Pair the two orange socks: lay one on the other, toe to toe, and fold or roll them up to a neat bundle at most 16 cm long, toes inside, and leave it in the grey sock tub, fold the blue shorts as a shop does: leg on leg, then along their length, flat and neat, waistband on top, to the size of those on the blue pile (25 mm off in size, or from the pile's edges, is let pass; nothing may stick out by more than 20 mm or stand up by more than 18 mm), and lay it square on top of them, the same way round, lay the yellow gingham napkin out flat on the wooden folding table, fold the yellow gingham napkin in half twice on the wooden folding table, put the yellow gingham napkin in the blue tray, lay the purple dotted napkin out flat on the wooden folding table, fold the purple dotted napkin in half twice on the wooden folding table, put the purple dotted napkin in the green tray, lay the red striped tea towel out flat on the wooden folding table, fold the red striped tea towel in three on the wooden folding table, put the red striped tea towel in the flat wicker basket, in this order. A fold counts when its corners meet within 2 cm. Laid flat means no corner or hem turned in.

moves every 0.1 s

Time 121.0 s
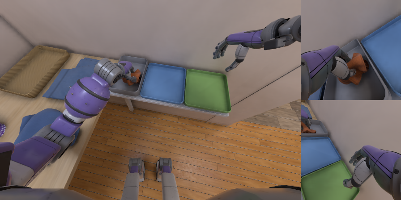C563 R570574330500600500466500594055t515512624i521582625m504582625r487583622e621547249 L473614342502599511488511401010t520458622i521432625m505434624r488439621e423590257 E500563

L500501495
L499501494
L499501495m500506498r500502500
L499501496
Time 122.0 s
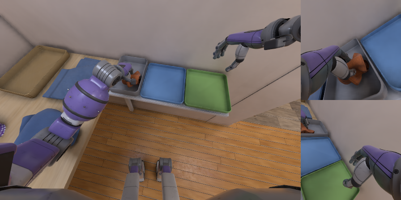C563 R570574330500600500466500594055t515512624i521582625m504582625r487583622e621547249 L473614339502599511488511401010t520458622i521432625m504434624r487439621e422591255 E500563

L499501498t496505500i500499500m500492501r500488501
L499502496t495529503i500484501m500481502r500481501
L499502495t496535502i500480500m500481501r500477500
L500500495t497533499i500481499m500482499r500483499
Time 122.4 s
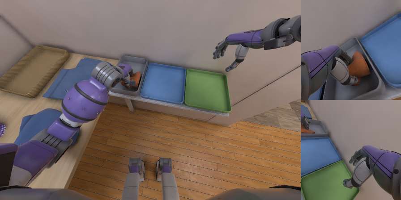C563 R570574330500600500466500594055t515512624i521582625m504582625r487583622e621547249 L472614338502599510488511401058t515488625i521415626m504415626r487416622e421591254 E500563

L500499495t499515499i500487499m500488499
L499500495t500504500i500492499m500494500
L499500496t500498500i500501500m500501500
Li500504500m500503500
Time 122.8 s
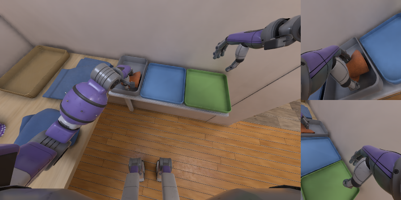C563 R570574330500600500466500594055t515512624i521582625m504582625r487583622e621547249 L472614336502599510488511401074t515496624i521407625m504408625r487410621e420591253 E500563

L500500499i500505501m500503500
hold
hold
Li500501500
L500498500
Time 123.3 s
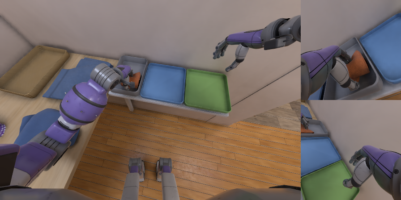C563 R570574330500600500466500594055t515512624i521582625m504582625r487583622e621547249 L472614336502599510488510401071t515496624i521410626m504410625r487410621e420591252 E500563

L500494500499500500500
L500488500498500501500
L500483500498500501500
L500480501498500500500
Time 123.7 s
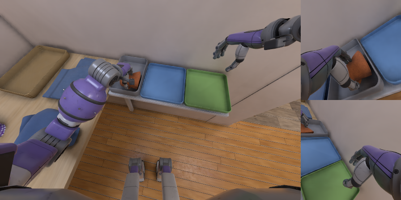C563 R570574330500600500466500594055t515512624i521582625m504582625r487583622e621547249 L472610335501600508488508401070t515496624i521411626m504410625r487410621e421590255 E500563

L499479500498500500500
L496477500497499500500
L492475499497498500500
L486471499497498500500
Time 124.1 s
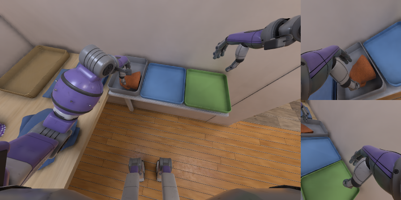C563 R570574330500600500466500594055t515512624i521582625m504582625r487583622e621547249 L470600335501600505489505401070t515496624i521411626m504410625r487410621e421588261 E500563

L480469498498497501500
L476467497498497501500
L476467496497496500500
L479471497
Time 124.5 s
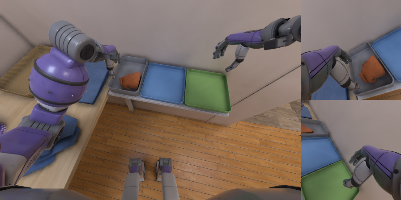C563 R570574330500600500466500594055t515512624i521582625m504582625r487583622e621547249 L461586334501600502494502400070t515496624i521411626m504410625r487410621e417583266 E500563

L484477498498497500500
L490486499
hold
hold
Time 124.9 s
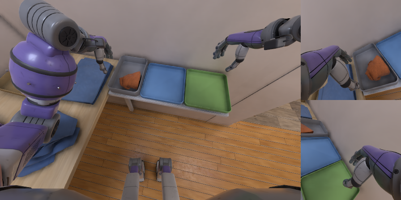C563 R570574330500600500466500594055t515512624i521582625m504582625r487583622e621547249 L456579333501600500497500400070t515496624i521411626m504410625r487410621e415580268 E500563

hold
B500500502
B500500507
B501499514
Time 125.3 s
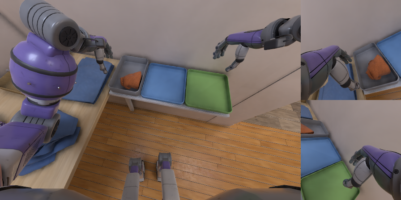C563 R570574330500600500466500594055t515512624i521582625m504582625r487583622e621547249 L456579333501600500497500400070t515496624i521411626m504410625r487410621e415580269 E500563

B501499522
B502499530
B502499538
B502498545
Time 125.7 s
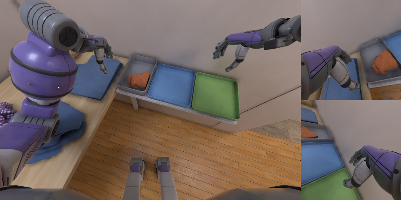C563 R570574330500600500466500594055t515512624i521582625m504582625r487583622e622547247 L456579333501600500497500400070t515496624i521411626m504410625r487410621e416580270 E500563

B502498552
B503497557
B503497562
B504497568
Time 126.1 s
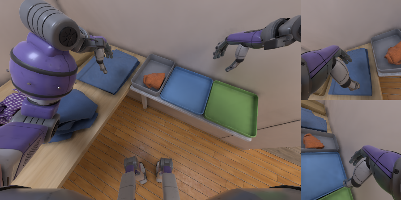C563 R570574330500600500466500594055t515512624i521582625m504582625r487583622e622547246 L456579333501600500497500400070t515496624i521411626m504410625r487410621e416580270 E500563

B504497572
B504497576
B504497579
B504497581
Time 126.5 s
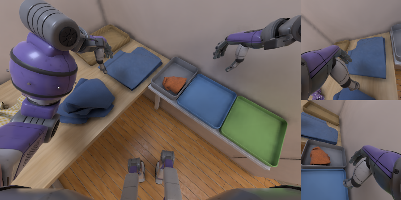C563 R570574330500600500466500594055t515512624i521582625m504582625r487583622e622547245 L456579333501600500497500400070t515496624i521411626m504410625r487410621e417580271 E500563

B504497585
B505497585
B505497583
B504496584
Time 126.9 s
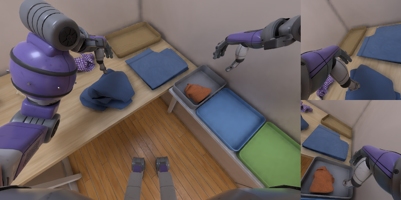C563 R570574330500600500466500594055t515512624i521582625m504582625r487583622e622547245 L456579333501600500497500400070t515496624i521411626m504410625r487410621e417580271 E500563

B504496583
B504497580
B504497578
B504497575
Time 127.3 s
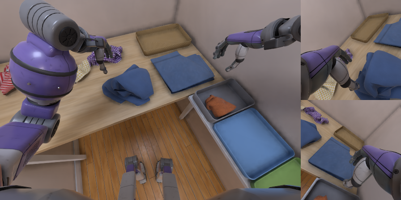C563 R570574330500600500466500594055t515512624i521582625m504582625r487583622e622547246 L456579333501600500497500400070t515496624i521411626m504410625r487410621e417580270 E500563

B504497571
B504498567
B503498561
B503498556
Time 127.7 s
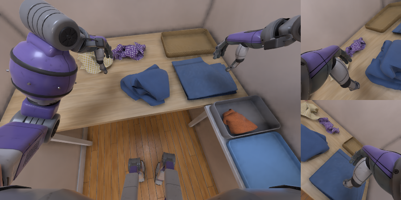C563 R570574330500600500466500594055t515512624i521582625m504582625r487583622e622547246 L457579333501600500497500400070t515496624i521411626m504410625r487410621e416580270 E500563

B502498549
B502498542
B502498536
B502499529
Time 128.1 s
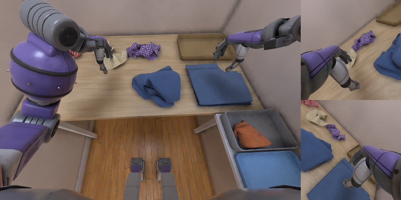C563 R570574330500600500466500594055t515512624i521582625m504582625r487583622e621547248 L456579333501600500497500400070t515496624i521411626m504410625r487410621e416580269 E500563

B501499522
B500499514
hold
hold
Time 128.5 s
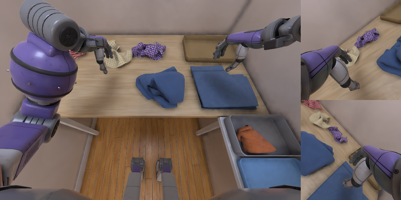C563 R570574330500600500466500594055t515512624i521582625m504582625r487583622e621547249 L456579333501600500497500400070t515496624i521411626m504410625r487410621e415580268 E500563

hold
hold
hold
R493506496500501500500t500503500i500498500m500498500r500498500
R485512492500502500500t500506500i500495500m500495500r500495500
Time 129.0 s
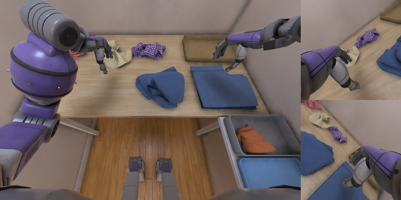C563 R569575329500600500466500594054t515512624i521582625m504582625r487582622e621548249 L456579333501600500497500400070t515496624i521411626m504410625r487410621e415580268 E500563

R476519487500503500500i500495500r500495500
R469524484500505500500t500504500i500495500m500495500r500495500
R466526482500505500500i500499500m500499500
R466526482500505500500t500511499i500494499m500497499r500498500
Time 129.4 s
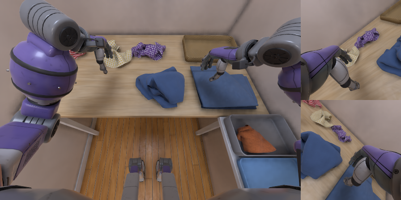C563 R557584323500600500472500596043t515518624i521576625m504576625r487576622e618555250 L456579333501600500497500400070t515496624i521411626m504410625r487410621e415580268 E500563

R467526482500505500500t500499500i500499500m499500500
R468527483500505500500t500507499i500495499m500497499
R473527486500504500500t500496501i500501501m500499501
R479527489500503500500
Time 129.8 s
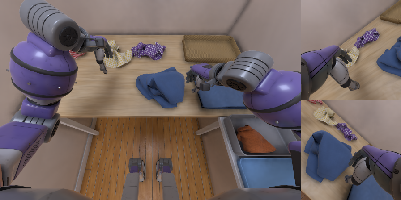C563 R544596315500600500479500598035t515523624i521572625m504574625r487575622e610568251 L456579333501600500497500400070t515496624i521411626m504410625r487410621e415580268 E500563

R488527493500503500500t500496501
R493528496
R496524499500502500500
R498521499
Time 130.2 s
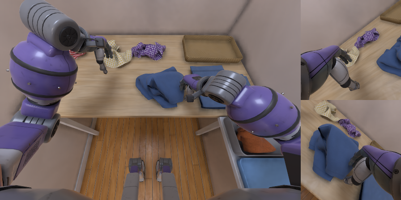C563 R540607314500600500483500598040t515519625i521574626m504574626r487575622e606574248 L456579333501600500497500400070t515496624i521411626m504410625r487410621e415580268 E500563

R499517499
R500514499
R500512500
R500511500
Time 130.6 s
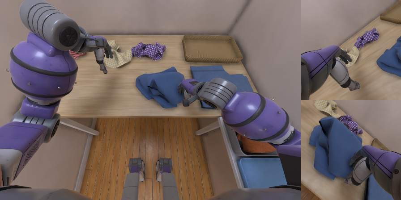C563 R540614313500600500483500599040t515519625i521574626m504574626r487575622e605576246 L456579333501600500497500400070t515496624i521411626m504410625r487410621e415580268 E500563

R500511500
R500511500
R500512500
R500512500
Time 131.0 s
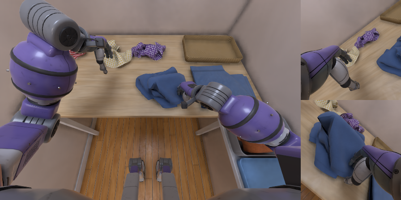C563 R540619313500600500483500599040t515519625i521574626m504574626r487575622e605577244 L456579333501600500497500400070t515496624i521411626m504410625r487410621e415580268 E500563

R500509500i500500499
R500507500
R500506499i501502500
Rm500501500
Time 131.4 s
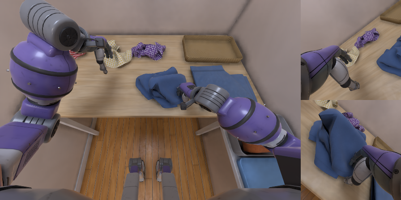C563 R540620314500600501483499599039t515519625i521573624m504574625r487575622e605578243 L456579333501600500497500400070t515496624i521411626m504410625r487410621e415580269 E500563

R500505499
Ri501503501
Rt500504500i500500501m500497500r500497500
R500505500t500506500i500497501m500495500r500494500
R499504501m500495500
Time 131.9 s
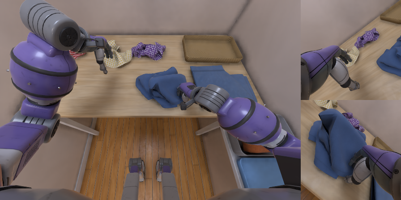C563 R540620314500600502483498599032t515523625i521570625m504571625r487571622e605578243 L456579333501600500497500400070t515496624i521411626m504410625r487410621e415580269 E500563

R499504501t500505500i500497501m500495500r500494500
R500504501t500505500i500496501m500495500r500494500
R500503501t500505500i500496500m500495500r500494500
R500503501t500505500i501495500m500495500r500494500
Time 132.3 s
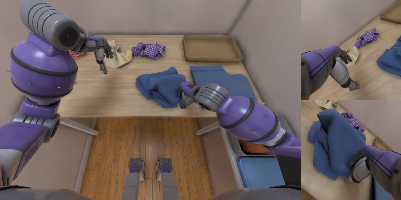C563 R540620315500600501483499599021t515529625i521565625m504565626r487564622e604578244 L456579333501600500497500400070t515496624i521411626m504410625r487410621e415580268 E500563

Rt500505500i501495500m500495500r500494500
Rt500506500i500496500m500494500r500494500
Rt500506500i500495500m500494500r500494500
R500503499t500507500i500495500m500494500r500494500
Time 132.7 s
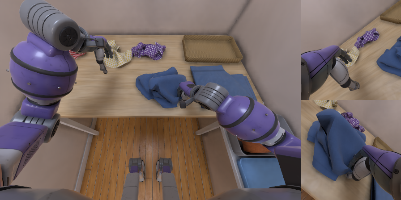C563 R539620315500600501483499599011t516534625i521560626m504560626r487556622e604578244 L456579333501600500497500400070t515496624i521411626m504410625r487410621e415580268 E500563

Rt500507499i500494500m500493499r500494500
Rt499508499i500494500m500493499r500494500
Rt500508499i500493499m500493499r500494499
Rt500508499i500493499m500494499
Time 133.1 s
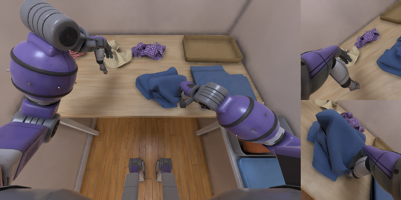C563 R539620315500600501483499599001t515538626i521555626m504554626r487548622e604578245 L456579333501600500497500400070t515496624i521411626m504410625r487410621e415580268 E500563

Rt500504499i500497499m500494499
Rt501512496i499493497m500496498r500499500
Rt502523491i499487495m500493496
Rt504532485i498481492m501491495
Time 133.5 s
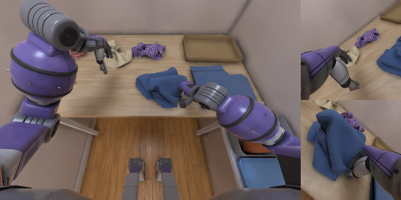C563 R539620315500600501483499599000t515539625i522554626m504553626r487547621e604578245 L456579333501600500497500400070t515496624i521411626m504410625r487410621e415580268 E500563

Rt504533485m501490495
Rt503532485
Ri492486494
Rt505520489
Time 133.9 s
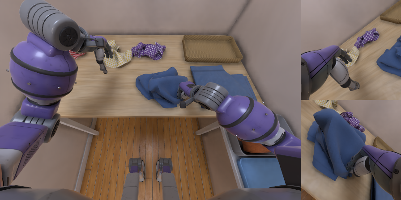C563 R540620315500600501483499599000t513551622i525548625m505551624r487547621e604578244 L456579333501600500497500400070t515496624i521411626m504410625r487410621e415580268 E500563

Ri494489494
Ri495487494
R500502500
hold
Ri494490495
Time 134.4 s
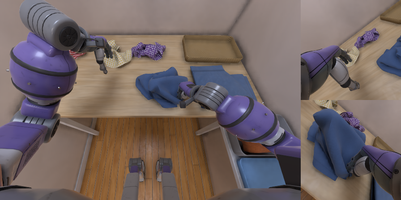C563 R539620315500600500483500599000t513551621i525546624m505551624r487547621e604578245 L456579333501600500497500400070t515496624i521411626m504410625r487410621e415580268 E500563

R499500500t505520490
R499497500500500500500i494490495
R499492501501500500500
R498486502503500501500
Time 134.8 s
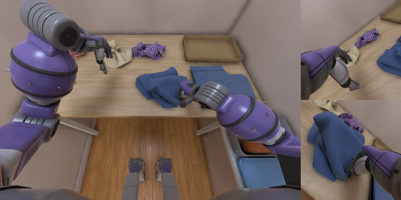C563 R539618315500600502483498599000t516556620i524544623m505550624r487547621e604578245 L456579333501600500497500400070t515496624i521411626m504410625r487410621e415580268 E500563

R498482502503500501500i495492496m500492497
R499482502503500500500e504495505
R499482502503500500500t503515492
R497481502504500501500i496490495m501493496
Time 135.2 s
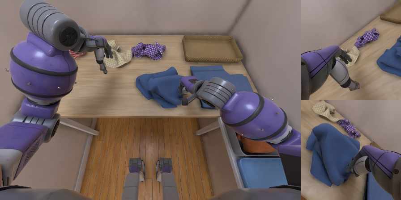C563 R538610316499600506483493598000t514556620i523545624m503549625r487547621e605576247 L456579333501600500497500400070t515496624i521411626m504410625r487410621e415580268 E500563

R497479504504500501500t502500500i498498499m501498499r500502500
R496476505505500501500t502499501i497499500r500504500
R494473506506500501500t501500500
R493470507506500501500t502501499i498496498
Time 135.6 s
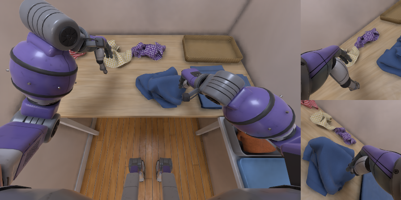C563 R536599319497599515484485598000t514555620i522548625m504550625r487550621e604576249 L456579333501600500497500400070t515496624i521411626m504410625r487410621e415580268 E500563

R493470507506500501500t501490503i499501500m500501500
R493470508507500501500t502502499i499495497m500497498
R494472507507500501500t503510495i498491496m501494497
R495479505505500501500t504513494i498489495
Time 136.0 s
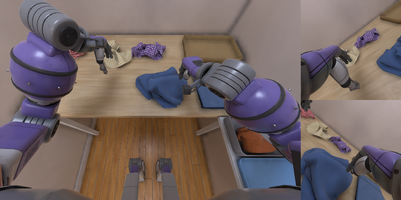C563 R533587322496597524484476596000t513556620i521547624m504550625r487551621e602576255 L456579333501600500497500400070t515496624i521411626m504410625r487410621e415580268 E500563

R497486503t504511495i498490496m501494497
R499494501501500500500t504507496i500491496m501495497
Rt504504498i501492496m501495497
R500501500t504505497i500492496
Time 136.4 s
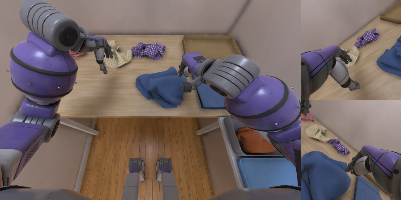C563 R533584323496597526484474595000t514556619i522546624m503549624r487551621e601576257 L456579333501600500497500400070t515496624i521411626m504410625r487410621e415580268 E500563

Rt504511495i498491496m501494497
Rt504513493i498490495m501493497
Rt504511494i498491495m501494497
Rt503505497i498494497m501496498
Rt503507497i498494498
Rt504510495i498492497m502495497
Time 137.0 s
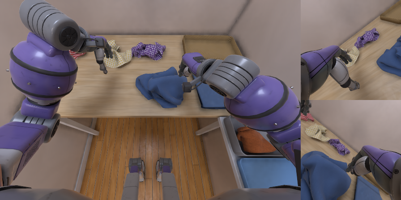C563 R533584323496597526484474595000t513556619i521546624m503549625r487551621e601576257 L456579333501600500497500400070t515496624i521411626m504410625r487410621e415580268 E500563

Rt504508496i499492496
Rt503505498i499493497m501496498
Rt503508496i498492496m500495497
Rt503509495
Rt503507497
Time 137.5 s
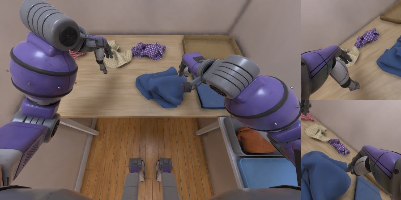C563 R533584323496597526484474595000t513556619i520546624m503549625r487551621e601576257 L456579333501600500497500400070t515496624i521411626m504410625r487410621e415580268 E500563

Rt504508496
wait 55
Rt504505498i500496499
Rt502489504i501513504m501505501r501496497
Rt501470508i503538505m500525505r503485481
Rt498449507i503549501m502547503r503484460
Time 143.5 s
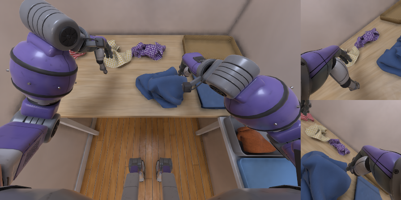C563 R533584323496597526484474595000t514556619i522554627m503553625r489543614e601576257 L456579333501600500497500400070t515496624i521411626m504410625r487410621e415580268 E500563

Rt497440506i502550498m502548502r501496454
Rt503464499m503531497r500503470
Rt503477496i500512497m502515497
Ri500506498r500502496
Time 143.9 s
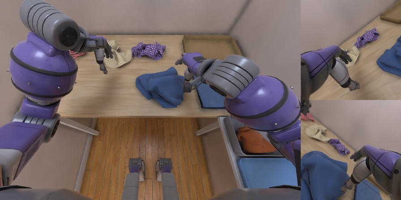C563 R533584323496597526484474595093t515495625i524603625m506604626r490538569e601576257 L456579333501600500497500400070t515496624i521411626m504410625r487410621e415580268 E500563

Rt500497499i500501500m501502499r500502497
R495501500499498499500t500507501i500493501m500494500e499498505 L497500500
R488502500497495499500t500513501i500489501m500488500 L493501500500501500500
R478503500495491498500t500512500i500491500m500489500 L488502500500503500500
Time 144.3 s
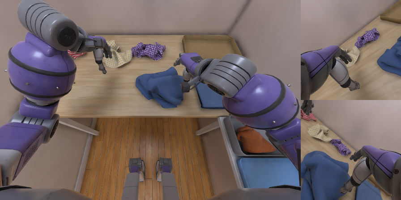C563 R530585323496597524480476595085t515498625i524597627m506599626r490540566e600576259 L455579333500600500496500400070t515496624i521411626m504410625r487410621e414580268 E500563

R470505499493488497500t500509499i500495498m500489499 L484503500500504500500
R465505499492487497500t500510500i500492499m500489500 L481503500500503500500
R464505499492486497500t500513500i500489500m500488500 L481504500500503500500
R464505499492485497500t500506500i500488500m500488500 L481504500500504500500
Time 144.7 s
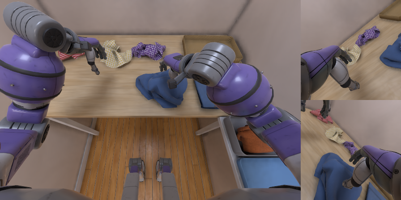C563 R516587322497599512462488592058t515512625i524586625m506585625r490540566e590578269 L448581333500600500491500400070t515496624i521411626m504410625r487410621e409579263 E500563

R465506499491486497500t500503500i500490500m500495500 L481503500500504500500
R467508499493487498500t500502500i500495500m500495500 L482503500500504500500
R472512499495489498500t500503500i500497500 L483503500500504500500
R479516499497492499500t500503500 L487503499500503500500
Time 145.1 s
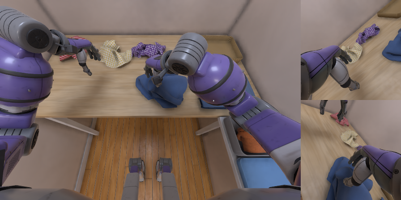C563 R503591321500600501445499583045t515516624i524576625m506576625r490540566e579578277 L440582333500600500485500401070t515496624i521411626m504410625r487410621e404578258 E500563

R483520500499494500500t500505499i500496499m500497499 L489503499501503500500
R486523500500496500500t500501500i500499500m500499500 L490503500500503500500
R485524500500496500500i500501500 L490503500500503500500
R486523500500496501500 L490503500500503500500
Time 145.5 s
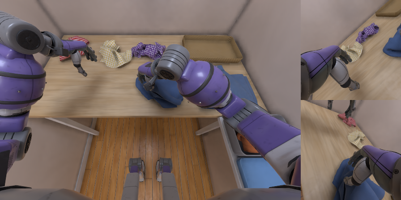C563 R496600321501600500439501579041t515518624i524575625m506575625r490540566e575581276 L435584333500600500480500402070t515496624i521411626m504410625r487410621e402577255 E500563

R488521500500496501500 L491502500500503500500
R491520500 L493502500
R495520500501498500500 L494501500500501500500
R498519500e503503495 L495501500
